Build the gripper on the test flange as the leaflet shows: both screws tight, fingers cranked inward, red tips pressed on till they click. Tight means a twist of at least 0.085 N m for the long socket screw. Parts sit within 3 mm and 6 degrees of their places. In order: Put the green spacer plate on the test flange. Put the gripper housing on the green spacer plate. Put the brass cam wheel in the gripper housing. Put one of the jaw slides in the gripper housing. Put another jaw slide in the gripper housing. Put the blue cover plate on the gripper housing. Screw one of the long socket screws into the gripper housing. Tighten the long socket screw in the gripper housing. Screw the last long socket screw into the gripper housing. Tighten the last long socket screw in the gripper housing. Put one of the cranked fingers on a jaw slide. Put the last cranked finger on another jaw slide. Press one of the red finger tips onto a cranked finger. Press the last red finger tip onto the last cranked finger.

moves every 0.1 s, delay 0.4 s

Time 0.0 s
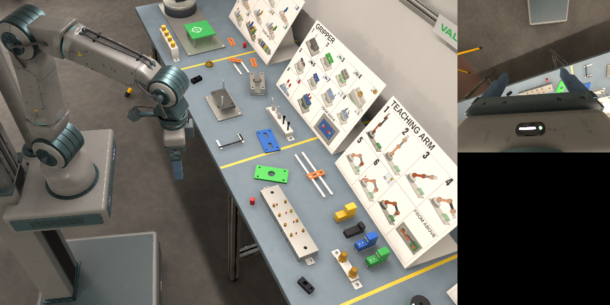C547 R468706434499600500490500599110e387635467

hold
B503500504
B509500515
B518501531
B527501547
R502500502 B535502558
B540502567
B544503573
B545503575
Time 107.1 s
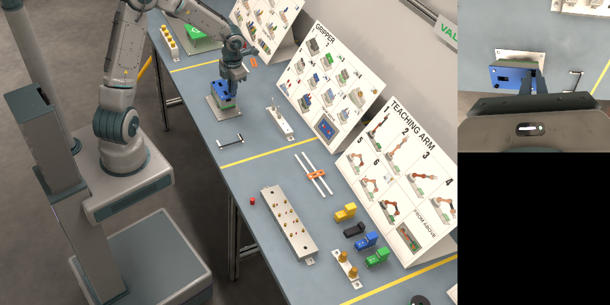C547 R504763566500600500553500415009e437651543

R501499500500441500500
R500499500500439500500
R500500500500439500500
R500500500500439500500
R500500500500439500500
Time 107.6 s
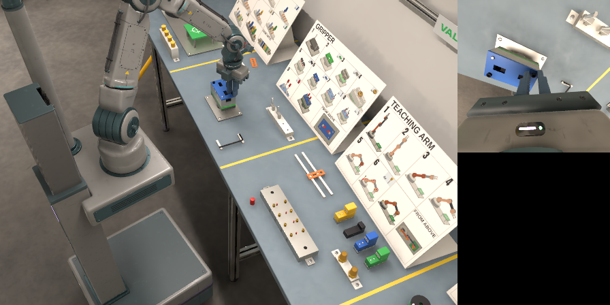C547 R504763565500600499585500447016e439651540

R500499500501439500500
R500500500500439500500
R500500500500439499500
R500500500500439499500
R500499499500439500500
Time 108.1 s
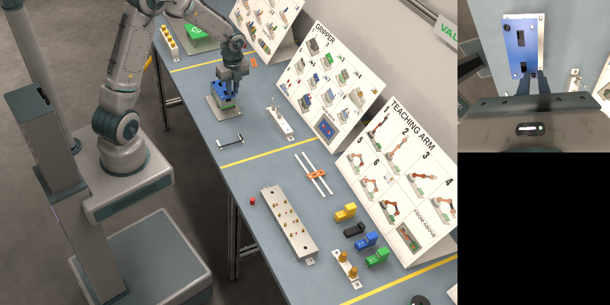C547 R504763566500600499585500553016e445648533

R500500500500439500500
R500500500500439500500
R499500500500439500500
R500500500500439500500
R500500500499439499500
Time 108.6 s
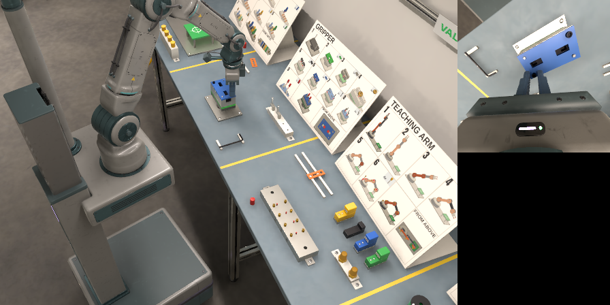C547 R505763565500600500489500599016e449647526

R500500500499439499500
R499500500500439500500
R500500500500440500500
R500500500500440500500
R500500500500439500500
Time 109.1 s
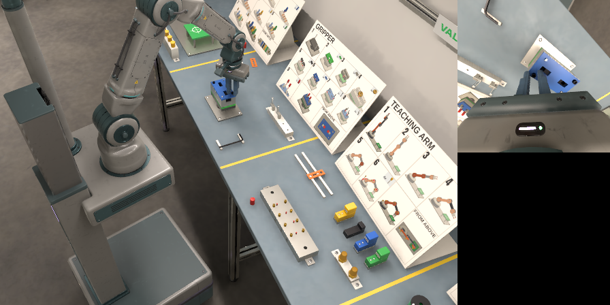C547 R504763566501600500406501534016e454647520

R500500500500439500500
R500500500500439500500
R500500500500439500500
R500500499500439500500
R500501499500439499500
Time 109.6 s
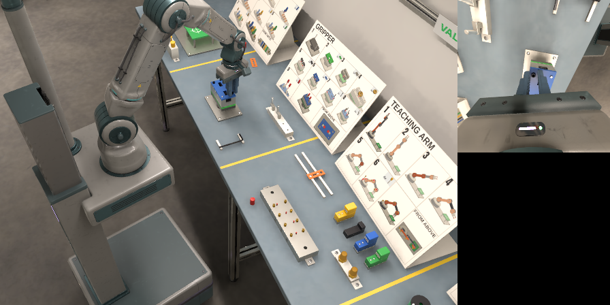C547 R504763566500600500428500431016e460648514

R500501500500443500484
R500500500500464500500
R500500500500486500500
hold
R500500500500505500500
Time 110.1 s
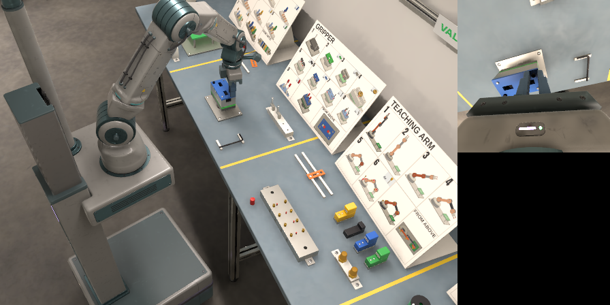C547 R504763565500600500530500405016e466650508

R500500500501525500500
R500500500500547500500
R500500500500557500500
R500500500500559500500
R500500500500560500500
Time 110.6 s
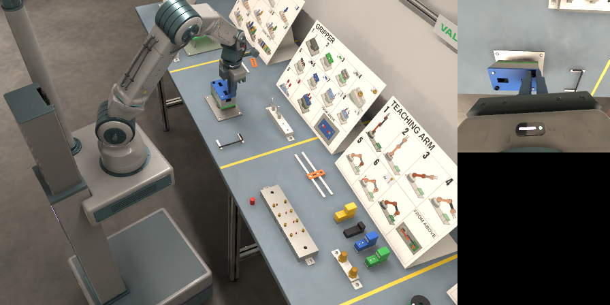C547 R504763565500600500545500411009e468651506

R500500500500560501500
R500500499500560501500
R500500499500560500500
R500500499500559500500
R500500499500559501500
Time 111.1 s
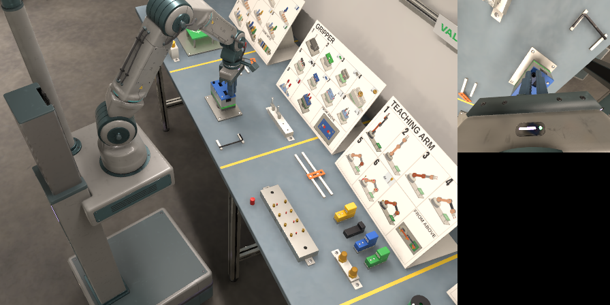C547 R504763566500600500445500416009e462649512

R500500499500560501500
R500499499499560501500
R500499499499560501500
R499499499500559501500
R499499499500559500500
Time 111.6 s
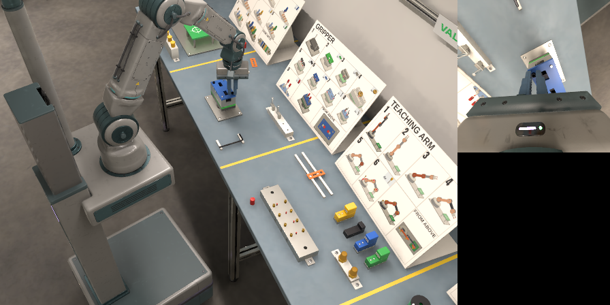C547 R505764566500600501400500510009e456647518

R499499499500560500500
R499499499500560501500
R499499499500559501500
R499500500500559501500
R499500500500560500500
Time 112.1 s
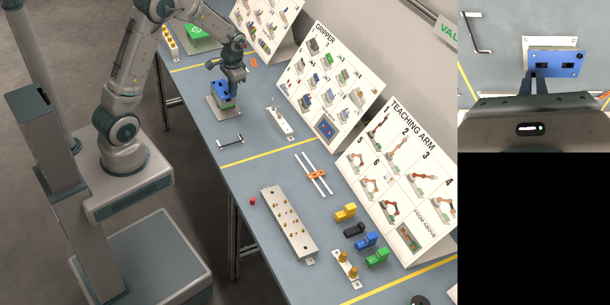C547 R505764566501600500463500593009e451647524

R499500500500560500500
R499500500500560501500
R500500500500559501500
R500500500500559500500
R500500500500560500500
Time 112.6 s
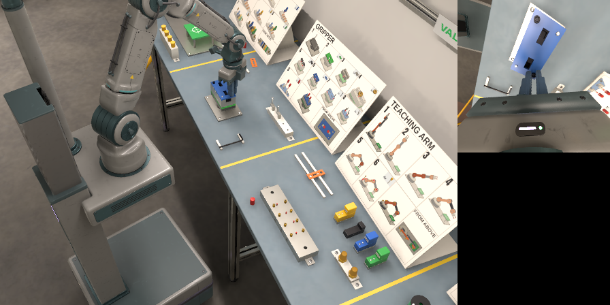C547 R505764565500600500566500575009e447648530

R500500500500560500500
R500500500500559500500
R500500500500555500500
R500500500500536500500
R501500500500514500500
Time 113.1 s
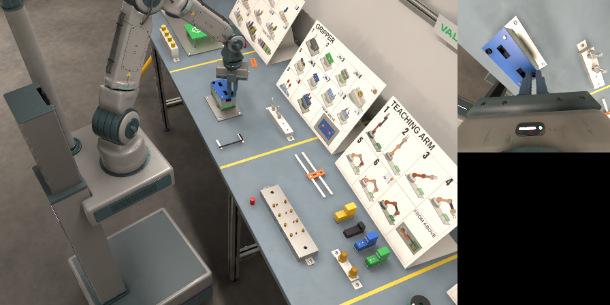C547 R504764565500600500597500476009e442649537

hold
hold
R501499500500500500510
R501499500500500500507
R500499500
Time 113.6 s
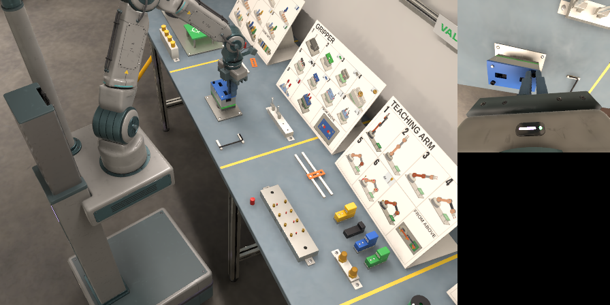C547 R504764566500600500564500423009e438651542

hold
R500500500500486500500
R500500500500462500500
R500500499500445499500
R500500499500440499500
R500500500500439500500
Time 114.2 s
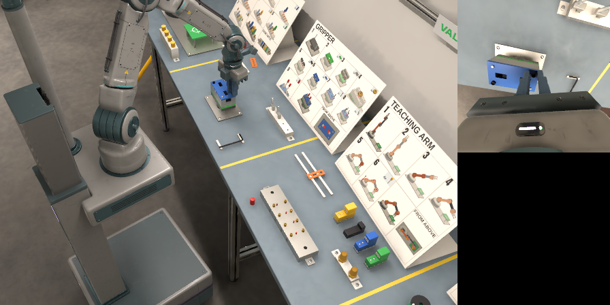C547 R504763566500600500563500423016e438651542

R500500500500439500500
R500499500500439500500
R500499500500439500500
R500500500500439500500
R500500500500439500500
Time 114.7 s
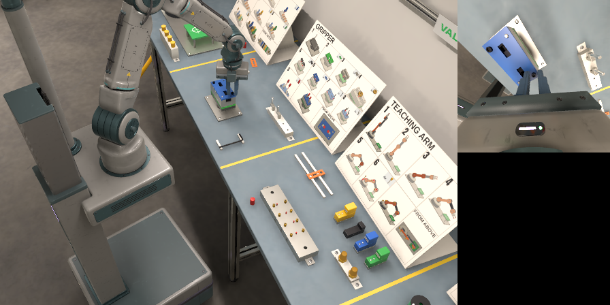C547 R504764566500600499600500503016e443649536

R500500500500439499500
R500500500500439499500
R500500500500439500500
R500499500500439500500
R500500500500439500500
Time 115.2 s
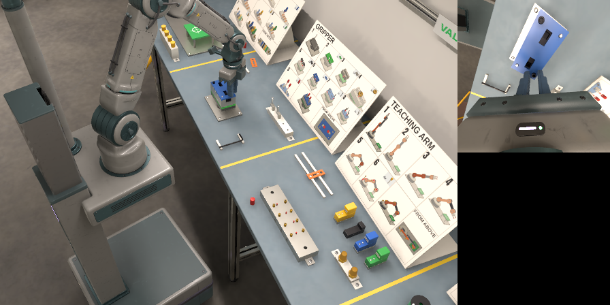C547 R504763565500600500541500591016e448648529

R499500500499439500500
R500500500499440500500
R500500500500440500500
R500500499500439500500
R500500500500439500500
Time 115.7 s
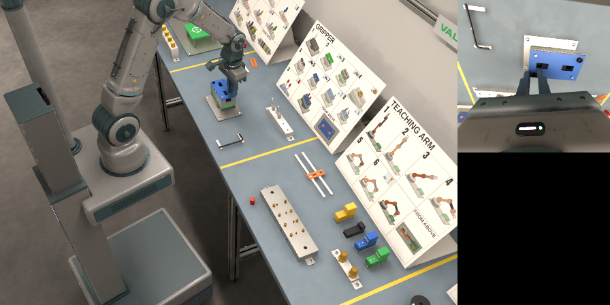C547 R504763566500600500436500577016e452647522

R500500500500439500500
R500500500500439499500
R499500500500439499500
R499500500500439500500
R500501500500439500500
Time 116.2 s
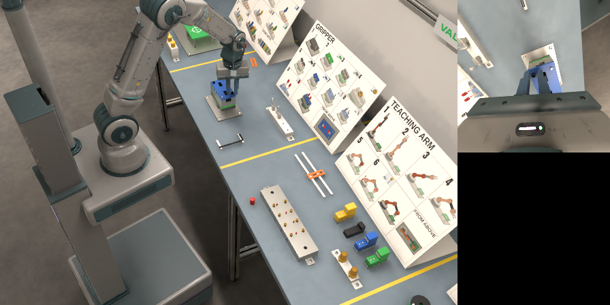C547 R504763566500600500403500477016e458648517

R501500499500439500500
R500500500500439500500
R500500500500439500500
R500500500500452500484
R500500500500476500500
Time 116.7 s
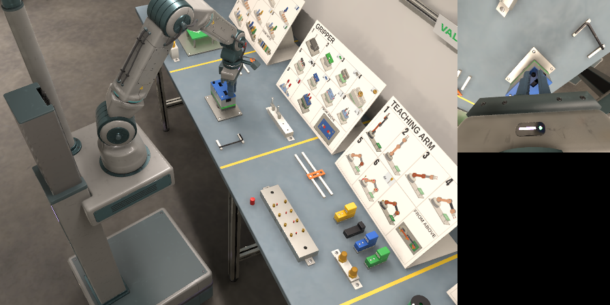C547 R504763566500600500478500402016e463649510

hold
hold
R500500500500514500500
R500500500500537500500
R500500500500554500500
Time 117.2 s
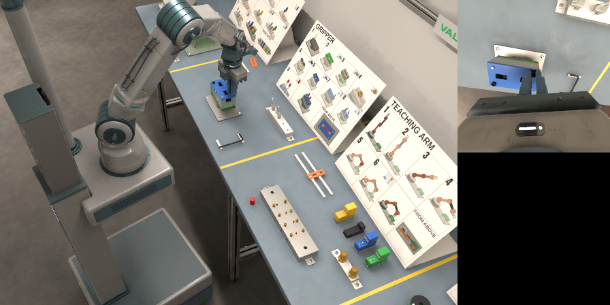C547 R505763565500600500561500421009e469652505

R500500500500561500500
R500500500500561500500
R500500500500561500500
R500500500500561500500
R500500499500561500500
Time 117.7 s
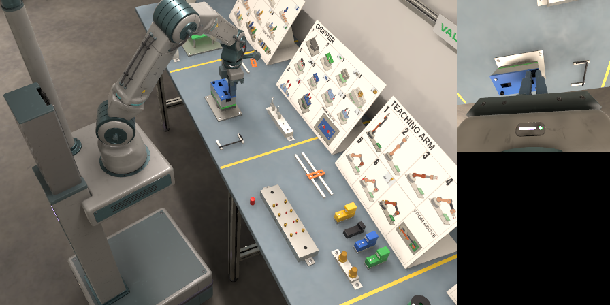C547 R504763566500600500520500402008e466650508

R500500499500561500500
R500500499500561501500
R500500499500561501500
R500500499500561500500
R500500499500561500500
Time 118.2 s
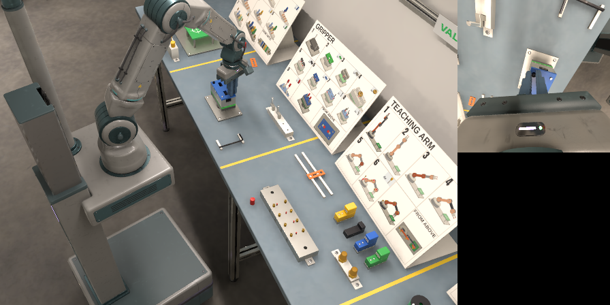C547 R504763566500600500421500439008e459648515

R500500499500561501500
R499500499500560501500
R499500499500560501500
R499500499500561501500
R499500499500561501500
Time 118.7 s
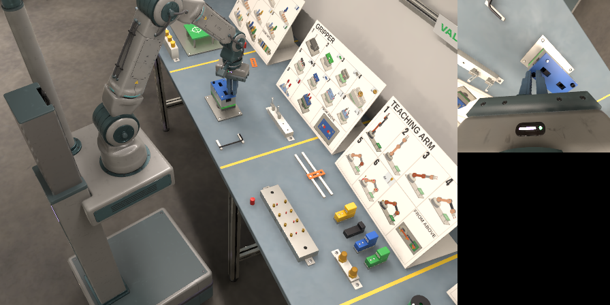C547 R505764566501600500411500545008e454647521

R499500499500561501500
R499500500500561501500
R499500500500561501500
R499500500500561501500
R500500500500561500500
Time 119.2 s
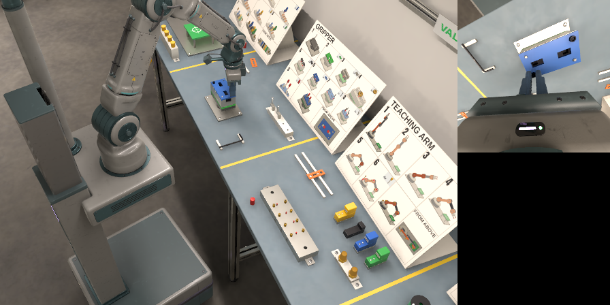C547 R505764566500600500500500600008e449647526

R500500500500561500500
R500500500500561501500
R500500500500560501500
R500500500500560500500
R500500500500561500500
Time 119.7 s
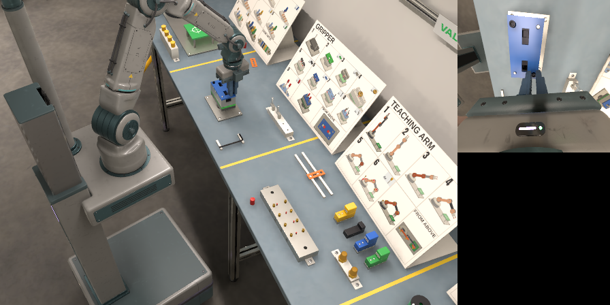C547 R505764565500600500590500543008e444648533

R500500500500548500500
R501500500500524500500
hold
hold
R501500500500500500510
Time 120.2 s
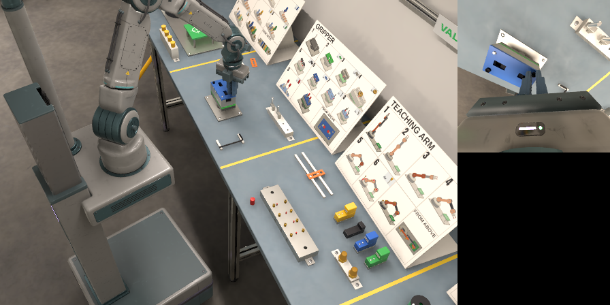C547 R504764566500600500579500439008e439651540

R501499500500500500508
R500499500500495500500
R499499500500475500500
R500500499500453500500
R500500499500441499500
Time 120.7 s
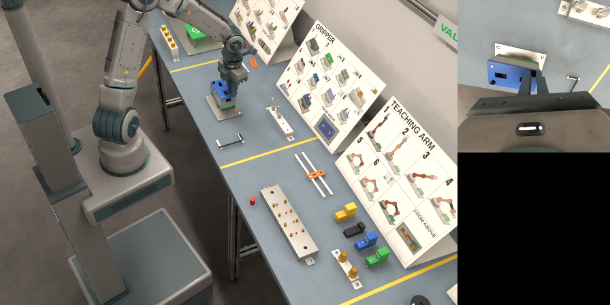C547 R504764566500600500564500423018e438651542

R500500500500439499500
R499500500500439499500
R500500500500439500500
R500499500500439500500
R501499500500439500500
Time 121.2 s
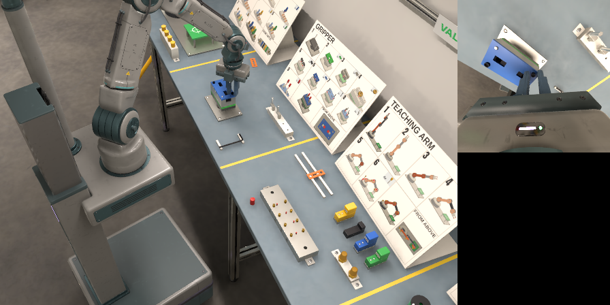C547 R505763565500600500595500470016e441650538

R500500500500439499500
R500500500500439499500
R500500500500439500500
R500500500499439500500
R500500500499439500500
